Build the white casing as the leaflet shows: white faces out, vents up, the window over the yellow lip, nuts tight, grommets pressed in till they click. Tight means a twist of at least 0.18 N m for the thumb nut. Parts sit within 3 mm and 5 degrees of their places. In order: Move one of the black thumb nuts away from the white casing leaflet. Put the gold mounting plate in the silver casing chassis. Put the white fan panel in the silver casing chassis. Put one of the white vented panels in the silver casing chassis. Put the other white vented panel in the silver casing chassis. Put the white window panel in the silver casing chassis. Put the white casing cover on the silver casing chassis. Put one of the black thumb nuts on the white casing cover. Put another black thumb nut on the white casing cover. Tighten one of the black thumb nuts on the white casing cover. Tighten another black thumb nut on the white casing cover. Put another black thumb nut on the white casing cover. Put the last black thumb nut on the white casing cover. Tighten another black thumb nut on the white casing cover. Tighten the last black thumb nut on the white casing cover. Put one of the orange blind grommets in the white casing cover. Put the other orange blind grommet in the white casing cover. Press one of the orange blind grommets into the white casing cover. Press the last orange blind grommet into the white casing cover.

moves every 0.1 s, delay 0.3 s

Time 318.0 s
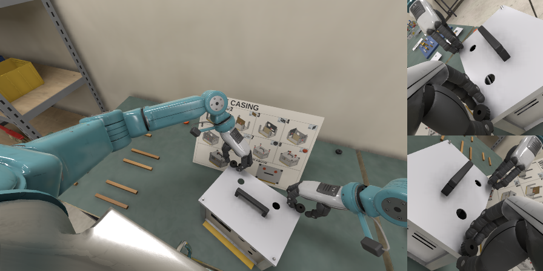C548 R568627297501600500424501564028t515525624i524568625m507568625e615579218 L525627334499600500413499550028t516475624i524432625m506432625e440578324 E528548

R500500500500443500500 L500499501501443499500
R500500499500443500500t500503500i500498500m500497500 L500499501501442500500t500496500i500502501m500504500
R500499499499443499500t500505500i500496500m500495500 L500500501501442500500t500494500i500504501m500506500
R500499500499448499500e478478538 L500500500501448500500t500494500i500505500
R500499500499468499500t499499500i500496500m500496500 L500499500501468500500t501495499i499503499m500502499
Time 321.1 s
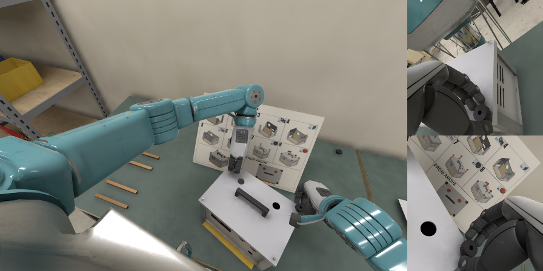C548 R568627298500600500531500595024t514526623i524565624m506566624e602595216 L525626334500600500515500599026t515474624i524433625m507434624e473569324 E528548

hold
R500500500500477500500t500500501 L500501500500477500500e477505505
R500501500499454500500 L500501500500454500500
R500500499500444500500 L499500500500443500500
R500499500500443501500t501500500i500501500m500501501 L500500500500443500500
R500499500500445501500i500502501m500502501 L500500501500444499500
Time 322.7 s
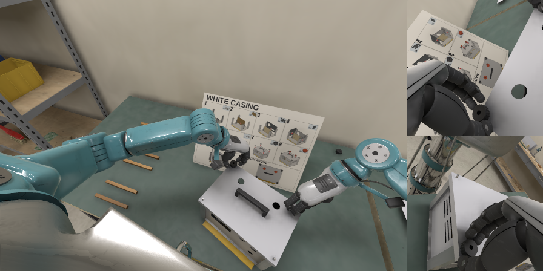C548 R568627297500600501405500469027t515526624i524568626m507568625e610574239 L525627334500600499412499453027t515474624i524432625m507432625e432588315 E528548

R501499500499479499500t501506498i499496499m500497499 L500499500501479501500t502495499i499501499m500501499
R501500500500509499500t501518494i498492497m499493497e506495498 L500500500501509501500t503482495i499506498m499506497
R500500500500536500500m499493496 L501501500500536501500t504471489i498512496m499512494
R499500500500552500500t501514496 L501500500500552501500t504467486i498514495m499514493
R499500500500557500500t502516495m500493497 L500500500500557500500t503468486
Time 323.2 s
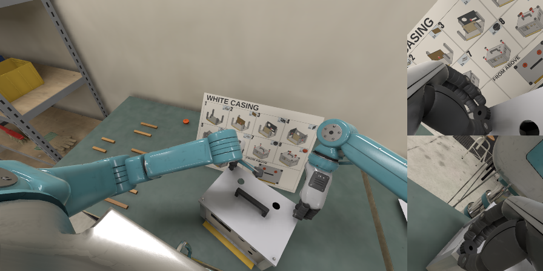C548 R568627297500600500446500416019t515529624i524562626m507563626e599567256 L525626335500600500461500408020t514472624i523437625m507437625e445598306 E528548

R500500501500556500500i499493498 L500500500500557499500t502468486i498514495m500515494
R500500501500555501500t502519494i499492497m500492497 L500500501500556499500t502470487i498513495m500514494
R500500501500555501500t503520493i499491497 L501500501499555499500t501473489i498512496m500513495
R500500501501554501500t502520493 L501500501499555500500t500476491i498510497m499511496
R500500501501554501500e510506462 L501500500499555500500t500480494i499508498m499509497
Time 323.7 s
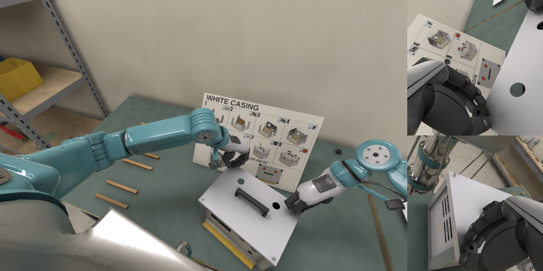C548 R568627297501600500400501494017t515530624i524562625m506562625e612571239 L525627334499600500403499476015t516469624i523439624m506438624e432587316 E528548

R499500501500554501500e497522466 L501500500499555499500t499483495i499507498m499508498
R499499501500554501500t502518494e482539471 L501500500500556499500t499485495i499506498m500507497
R500500501500556500500e474542479 L501500500500557500500t498487496i499504498m500505498
R500500502500558500500 L501500500500558500500t498488497i499504499
R501500502501558500500t503516495i498493498m500493497 L501500500499558500500t498486496i499505499m500506498
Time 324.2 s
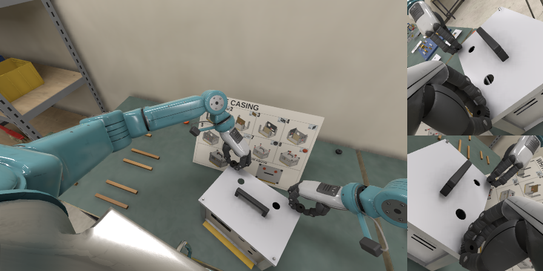C548 R568627297500600499439501579016t514531624i524561625m506563625e617576218 L525627334500600500426500568016t516470624i524439625m506438625e443578324 E528548

R501499501501549500500 L501500499499549500500t499481494i499508498m500509497
R501499501500528500500t503516495 L501500499500528501500m500508497
Rt503515495 Lt499483494i499507498
L501500499500502500500t499484495i499506498m500507497
Ri498493498 Lt499485495i499505498
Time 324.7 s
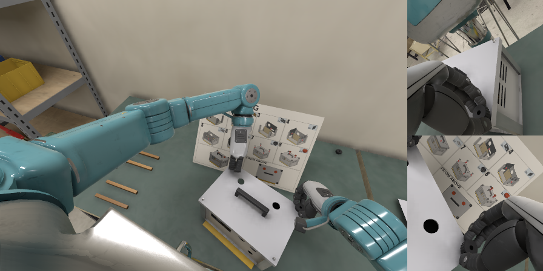C548 R568627298499600501528500596017t514530624i524561625m506563625e602595214 L525627334500600500510500599016t515470624i523439625m506438625e470570325 E528548

Rt503516495 Lm500506497
Rt502510497i499496498m500496498 Lt499491498i499503499m499504499
Rt500502500i500499500m500499500 Lt500498500i500501500m500501500
Rt500499500i500501500m500501500 Lt500501500i500499500m500499500
Rt500499500i500502500m500502500 Lt500501500i500499500m500499500
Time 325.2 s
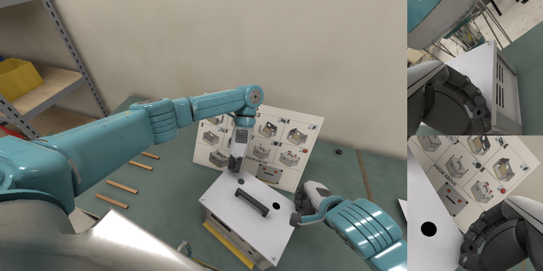C548 R568627298499600500531500595018t515530624i524562625m506563625e600597215 L525627334500600500514500599017t514471624i524439625m506437625e473569324 E528548

Rt500499500i500502500m500502500 Lt500501500i500498500m500498500
Rt500498500i500503500m500503500 Lt500502500i500497500m500497500
Rm500503500 L500500500t499503499i500496500m500497500
Li500498500
Ri500502500 Lt500501500i500498500m500498500
Ri500502500m500501500 Li500498500
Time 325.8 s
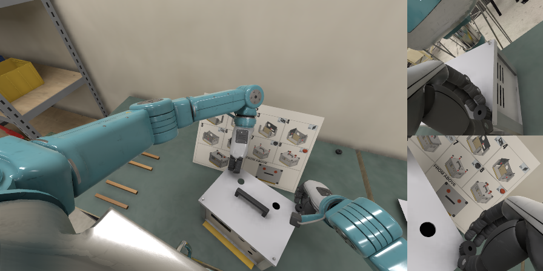C548 R568627298500600500531500595024t514526624i524565625m506566625e600597215 L525627334500600500514500599023t515474625i524436625m507434625e473569324 E528548

R500501500500492500500i500502500 L500500500500492500500
R500501500500470500500t501500500 L500500500500471500500e471507506
R500501500500452500500 L500501500500452500500
R500500499500445500500 L500500500500444500500
R500499499500444500500 L500500500500443500500
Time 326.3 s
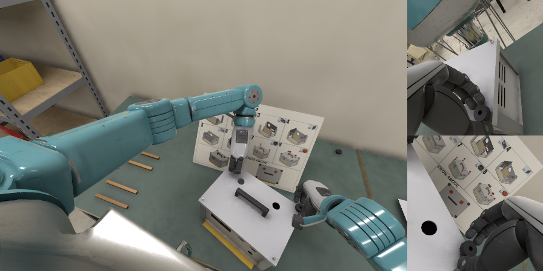C548 R568627298500600500521500598027t514526624i524568625m506568625e601596215 L525627334500600500505500600028t515475624i524432625m507432625e472569324 E528548

R500499500500444501500 L500500501500444499500
R501499500500445501500t500504500i500496500m500497500 L500500500500444499500t500496500i500502500m500504500e450509493
R500499501500446501500t500505500i500495500m500496500 L500499500499445499500t500495500i500503500m500505500
R499499500500450501500i500495500m500496500 L501499499499451498500t500495500i500503500e470514486
R499499500500469501500t500501500i499500500m500501500 L501499500500470498500t501500500i500503500m500503500
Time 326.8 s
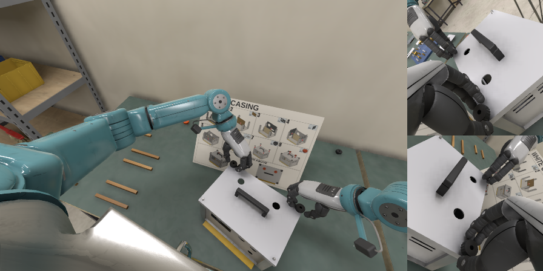C548 R568627298501600500430501571027t515526624i524568625m506568625e615581216 L525627335499600501419498558028t515475624i524432625m507432625e445577325 E528548

R500499500499493501500t501516495i499493498m500494498 L501500499500494499500t501499500i500501501m499500500
R500500500499522500500t503530488i498487495m499488495 L500500500500522500500t502483495i499506498m499507497
R500500500500543500500t503534485i498484494m499485493 L500501500500543500500t503469488i498512496m499514494
R499500500500553500500t504530487m499488494e501513465 L500500500500553499500t504465484i498514494m499516492
R499500501500554500500t504529488m500488495e491523471 L501499499500555499500t502470487i498512495m500514493
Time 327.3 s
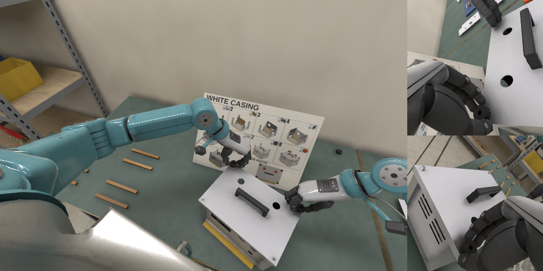C548 R568627298500600500404500529018t516530624i524563625m507563624e614577227 L525627334499600500401499512021t515473625i524436625m506437625e433581320 E528548

R499500502500555500500t505527489i497487495m500489495 L501499499500556500500t501471489i498512496m500515494
R500500502501557500500t505525490i498488496m500490496 L501499499500558500500t500473489m500514494
R501500502501558500500t506522492i498491497m499492497 L501499499500558501500t500475490i499510497m499513495
R501499502501555500500t508519494i498492498m499493498 L500499499500555501500t499478492i499508497m499510496
R501499501501537500500t510517495i498494498m499494498 L500499499500537501500t498481494i499507498m500509497
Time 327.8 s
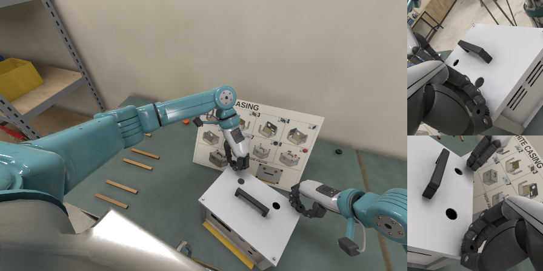C548 R568627297500600499468501595016t512531624i524561624m507562624e612585213 L525627335500600501452500588015t517469624i523438624m506438625e451576326 E528548

R500499501500516499500t512515495m500495498 L500499499499516501500t496484495i499506498m500507497
R499499501500504499500t513513497i498495499m500497499 Lt495485495i500505498
Rt513512497m500498499 L500499499500501500500t495486496i500504499m500506498
Rt514513497
Rt513513497 Lt495483495i499505499m500507497
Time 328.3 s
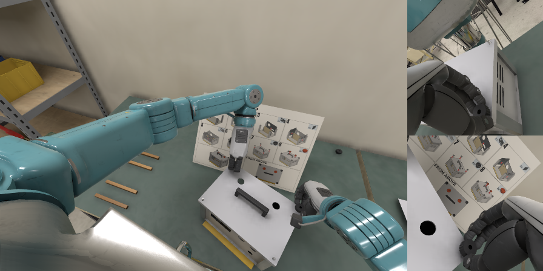C548 R568627298500600500531500595015t509531623i524561625m506561624e600597214 L525627334500600500514500599016t518470624i523438625m506439625e473569324 E528548

Rt512512497m500499500 Lt495487496i499505499m500506498
Ri499495498 Lt498495499i500502500m500502499
Rt511511497 Lt500501500i500499500m500499500
Lt500501500
Rt512512497i498494498 Lt500501500i500498500m500498500
Rt513514497i498493498m500498499 Lt499502500i500497500m500497500
Rt513515496m500497499 Lt499503500i500496500m500496500
Ri498492498 Lt499503499i500499500
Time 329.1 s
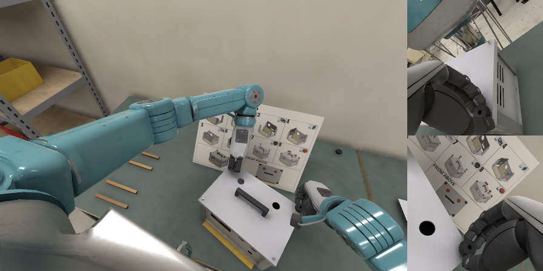C548 R568627298500600501531499595016t510530624i524562625m506561624e600597214 L525627334500600500514500599020t519472625i524437625m506438625e473569324 E528548

hold
Rt512514496i498493498m500498499 Lt499500500i500501500m500498500
Rt512512497i499494498m500499499 L499500501500498500500t498500500i500499500
Rt511511497i499495498 L499501500500479500500t498499500i500498500m501499500e480504505
Rt509509498i499496498m500500499 L500501500500458500500t498499500
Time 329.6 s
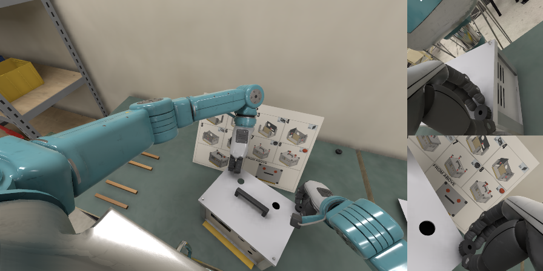C548 R568627298500600501531499595016t510531624i523562625m506561624e600597215 L525626334500600500514500599027t518475624i524434625m506433625e473569324 E528548

Rt503503499i499498499m500499500 L499500501500446500500
R498500501499498500500t500499500i500500501m500500501 L499500501500443499500t499500500
R498500501499479500500i500501500m500501500 L500500500500442499500e441514496
R498501500499458500500t501499500i500502500m500502500 L500500500499442499500t499498500i500501500m500502500
R499501499499447500500t502499500i500503500m500503500 L500500500499443499500t500495500i500504500m500505500
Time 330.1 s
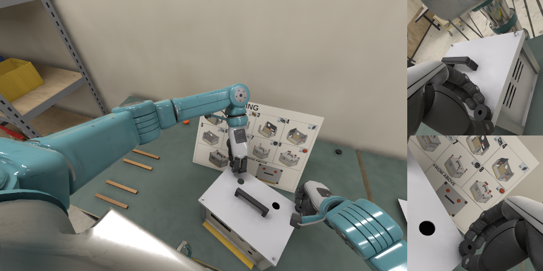C548 R568627298500600501531499595017t510530624i524562625m506561624e600597214 L525627334499600501465499594027t516475624i524432625m507432625e459573326 E528548

R501500500500447500500t506502500i500499500m501502501 L501500499500446499500t500495500m500505500e465514486
R502499501500464501500t506510498i500496499m501498499 L501499499500463498500t500495500i500504500m500504500
R501500500500484501500t506523494i499490497m500491497 Lt501496499i500501500m500501499
R500500500t505534487i498485495m499485494 L500500500500497499500t503482494i499506498m499507496
Rt504534485i498485494m499486494 L500500500500501500500t504471489i498511496m499512494
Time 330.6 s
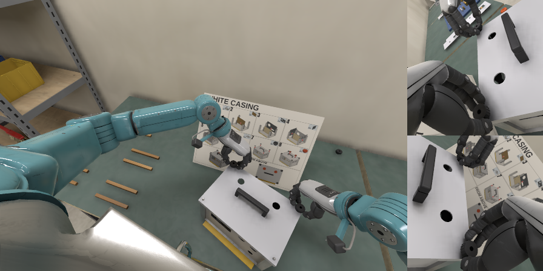C548 R568627298501600500463500593022t511527624i524564625m506564625e612586213 L525627334498600500402498519021t515472625i524435625m507436625e434579322 E528548

Rt503531487i498487495m499487495 L501499500500518500500t504471489i498511496m499512495e509499503
Rt502528489i498488496m500490496 L501499499500539500500i498512496m500513495
R499500501500500500500t502524492i498490497m500491497 L501499499500552500500
Rt501521493i498493498m501494497 L501499498499556500500t501475490m500510496
Rt500517495i498495498m500495498 L500499497499558500500t498477491i499512496m499508497
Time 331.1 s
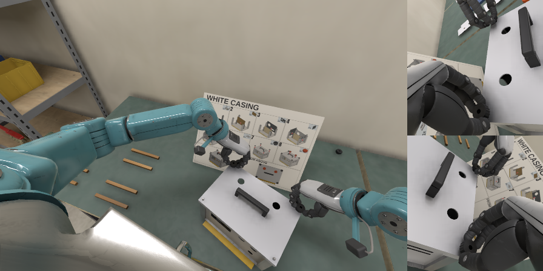C548 R568626298500600500451500587015t515531624i524561625m506561624e614583213 L525627335499600500401499515016t514469624i523437625m506438624e433580321 E528548

Rt500513496i498496499m500497499 L499499497500559500500t496479493i499511497m499505498
Rt500511497i499497499m500498499 L499499498500559500500t494482494i499510497m500503499
L498499497500558501500t492484495i499509497m501502499
Rt500513497m500497499 L498499497500542501500t489486495i499508497m501501499e540482496
Rt500515495i499495498m500496498 L497499498500520501500t487488496m501499500
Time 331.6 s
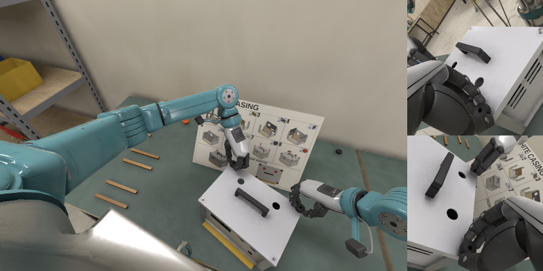C548 R568626297500600500451500587017t515529624i524561625m506562624e614583213 L525627335501600501457500590014t521468624i523436625m505442624e456574325 E528548

Rt500517495i499494498m500495498 L496499499500506501500t487488496i499508498m501497501
Ri499493498m500494498
R500500500 Lt498490497i499508498m501499500
Rt500515496 Lt500495499i500503499m500502499
Rt500513496i499494498m500495498 Lt501500500i500499500
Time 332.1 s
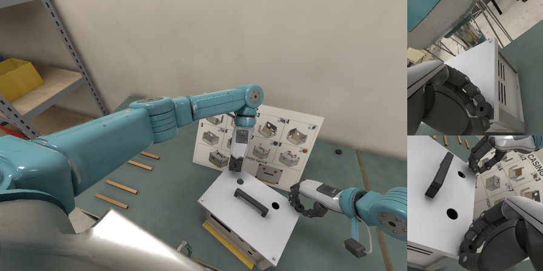C548 R568627298500600500451499587017t515530624i524562625m506563625e613583213 L526627334501600500514500599014t512468624i523436625m505442623e473568324 E528548

Lt501501500i500498500m499501499
Rt499512496i499495498 L499500500t501501500i500498500m500500499
Rt499512497i499495499 Lt501501500i500497500m500499500
Lt501502500i500496500m500497500
Rt500514496i499494498m500494498 Lt501503500i500498500
Rt500513496m500495498 Li500501500
Rt500514496m500494498 Lm500496501
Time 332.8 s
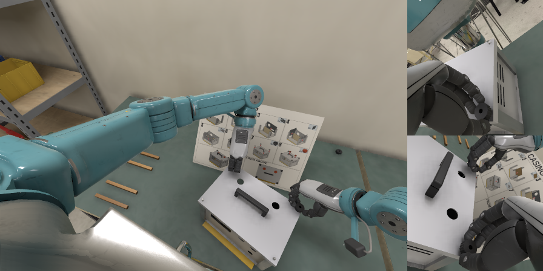C548 R568627298500600500451500587017t514530624i524562625m506563625e613583214 L525627334500600500514500599020t512471624i523433625m505439624e473568325 E528548

Rt500515495 L500500500500499500500t501501500i500501500m501496501
Rt500517494i498493498m500493497 L500500500500483500500t502501500m501496501
Ri498492498 L500501500500461500500i500499500
Rt500516495 L499501500500448500500e446516505
Rt499513496i499493498m500494498 L499500500500444500500m500499500
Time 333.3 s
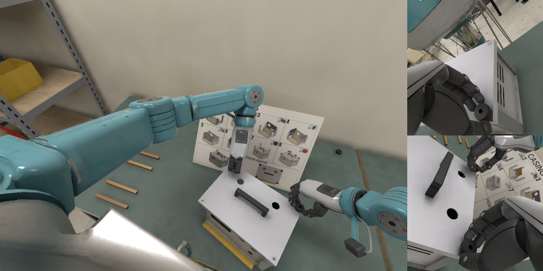C548 R568627298500600500451500587017t514531624i524562625m506563625e613583214 L525627334500600500512500599025t513474624i523433625m506434625e472568325 E528548

Ri499494498 L499499500500443499500
L499499500500442499500t500499500m500501500
L499499500499443499500t500495500i500504500m500504500
Rt499514496 L500499499499445499500
Rt500517495i499493498m500492497 L501500499500459498500t500496500i500504500m500504500e477513487
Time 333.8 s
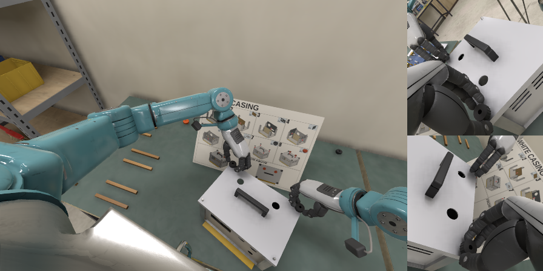C548 R568627298500600500451500587017t514530624i524562625m506563625e614583213 L525627334499600501426498567027t515475624i523432625m506432625e448576326 E528548

Rt500519494i498492498 L501500499500481498500t501500500i500499500m500499500
L501500500500509499500t503483495i499507498m500506497
Rt500518494 L501500500500535500500t504469487i498514495m499513494
Rt500517495 L501500500500550500500t504472489i499512496m499512495
L501499499500556500500t502471488i498514495m500511495
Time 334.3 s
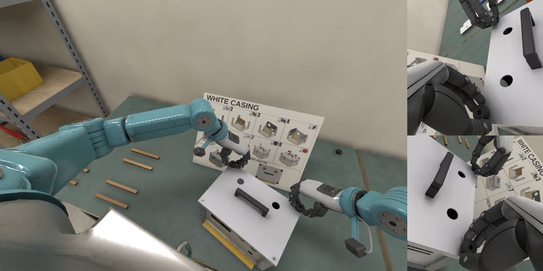C548 R568627298500600500451500587017t514531624i524562625m507563625e614583214 L525627334500600500400500507021t514472624i523435625m506436625e432581320 E528548

L501499498500558500500t499470487i498515494m500511495
Rt500516495i499494498m500493497 L500499497499559500500t495471487i498516494
Rt499515496m500494498 L500499497500559500500t491474489i499515495m501509496
Rt499514496 L501499499500558500500t489478490i498512496m501508496e559478499
L501498499500546501500t485482492i498509497m502507497
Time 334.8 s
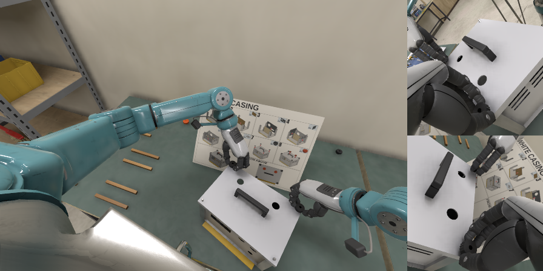C548 R568626298500600500451500587017t514530624i523562625m507563625e613583213 L524627334500600501444500583012t525466623i523437624m505440623e448576325 E528548

L502497500500524500500t492486494i499505498m500507497
Ri500495499 L503498500t493491497i500501500m500506498
L504499500500502500500t493494498i500502500m500507498
Lt493496499i500502500
Rt499513496i499496498m499495498 Lt493498500i500501500m500507498
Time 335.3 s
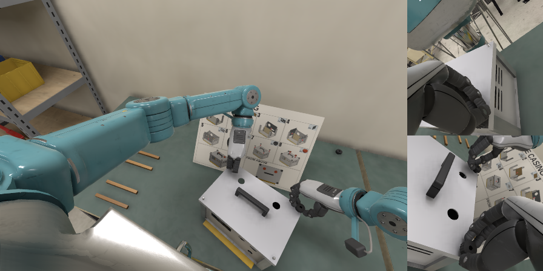C548 R568627298500600500451500587017t514530624i523562625m507563625e614583214 L524627334500600500513500599000t524456620i522444622m506439623e471569325 E528548

Rt500507498i499498499m500498499 Lt493500501i500500501m500505499
Rt500500501i500500501m501500500 Lt492507502i501495501m499500500
Rt500499500i500501500m501501500 Lt491515504i501490502m500494501
Rt500499500i500502500m500502500 Lt491518503i501489501m500492500
Rt500499499i500503500m500502500 Lt489520504m500493501
Rt500498499i500503500m500503500 L504500501t488520502m500497500
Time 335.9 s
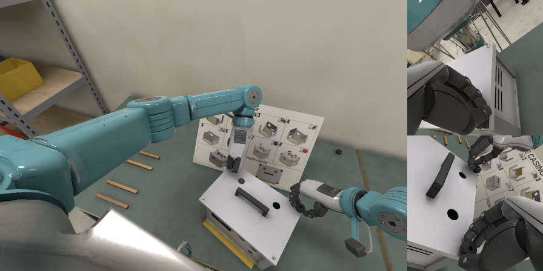C548 R568627298500600500451500587020t514528625i524562626m507563625e614583214 L524627334499600500514500599002t524457621i523441624m506439625e472568325 E528548

Rt500497499i500503500m500503500 Lt487517501
Lt492509500
Ri500502500 Lt501498500
Rt501500500i500502500 Lt504494500
Rt501501500 Lt505493500
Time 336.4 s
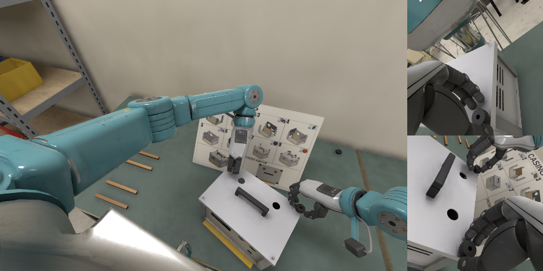C548 R568627298500600500451500587027t514525624i524566625m507567625e613583213 L524627334500600500514500599034t511481624i524432625m506432625e472568325 E528548

hold
R500501500500488500500m499501500 L501500500500488500500t501497500
R500501499500467500500 L502500500501467500500t501497500
R500500500500452499500e502489526 L501501501500451500500
R500499501500445500500 L501500502500445500500
